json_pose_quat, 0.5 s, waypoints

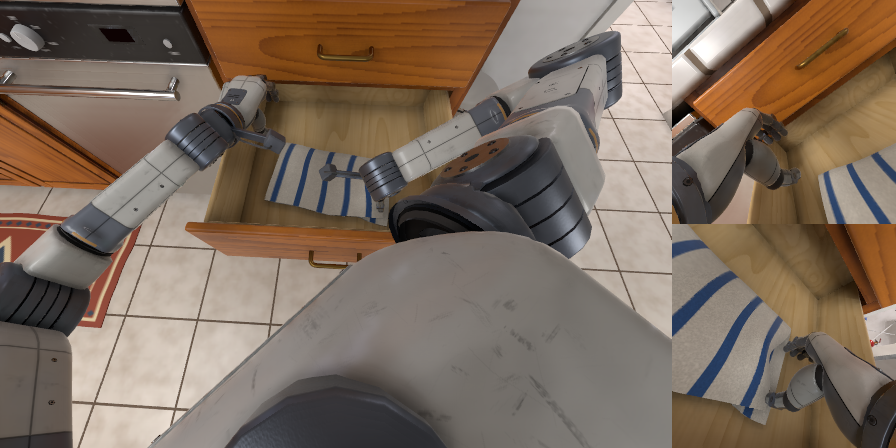R 217 -318 568, -20 -5 -98, 54 -84 -7, 75, tips 17 10 125, 21 100 125, 4 100 125, -13 100 122, -28 99 105. L 482 -208 696, 27 -40 -87, -55 68 -48, 55, tips 15 -12 124, 21 -82 126, 4 -81 125, -12 -82 121, -28 -84 109. Camera 82 -38 1087, 28 -25 -93, -67 -75 0
{"right": {"position": [0.217, -0.318, 0.568], "rotation": [0.007, -0.954, -0.282, 0.104], "gripper": 0.075, "thumb": [0.017, 0.010, 0.125], "index": [0.021, 0.100, 0.125], "middle": [0.004, 0.100, 0.125], "ring": [-0.013, 0.100, 0.122], "little": [-0.028, 0.099, 0.105]}, "left": {"position": [0.482, -0.208, 0.696], "rotation": [0.062, -0.318, 0.914, -0.243], "gripper": 0.055, "thumb": [0.015, -0.012, 0.124], "index": [0.021, -0.082, 0.126], "middle": [0.004, -0.081, 0.125], "ring": [-0.012, -0.082, 0.121], "little": [-0.028, -0.084, 0.109]}}

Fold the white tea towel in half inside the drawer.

{"right": {"position": [0.217, -0.318, 0.564], "gripper": 0.064, "thumb": [0.019, 0.022, 0.125], "index": [0.021, 0.100, 0.126], "ring": [-0.013, 0.101, 0.122], "little": [-0.028, 0.100, 0.105]}, "left": {"thumb": [0.015, -0.013, 0.125], "index": [0.021, -0.082, 0.125]}}
